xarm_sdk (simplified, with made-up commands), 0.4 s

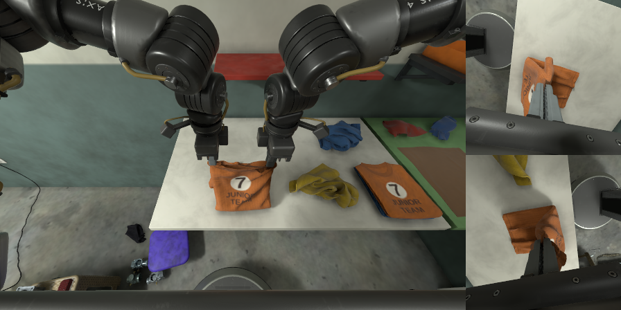R 419 -104 1034, 5 0 -100, -100 -1 -5, 3. L 425 56 1033, 5 0 -100, 100 0 5, 3. Base. Head 0 49. Camera 128 0 1392, 66 0 -75, 0 -100 0
right.set_servo_cartesian([419.3, -104.1, 1033.9, -176.9, -0.3, -89.7])
right.set_gripper_position(27)
left.set_servo_cartesian([425.3, 55.6, 1032.9, 176.9, 0.0, 90.2])
left.set_gripper_position(24)
base.move(0.0, 0.0, 0.0)
head.move(-0.1, 48.7)

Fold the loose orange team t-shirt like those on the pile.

right.set_servo_cartesian([424.6, -111.9, 1027.2, -177.4, 0.9, -89.7])
right.set_gripper_position(0)
left.set_servo_cartesian([430.7, 46.5, 1027.2, 175.6, 2.1, 79.4])
left.set_gripper_position(0)
base.move(-0.1, 0.0, 0.0)
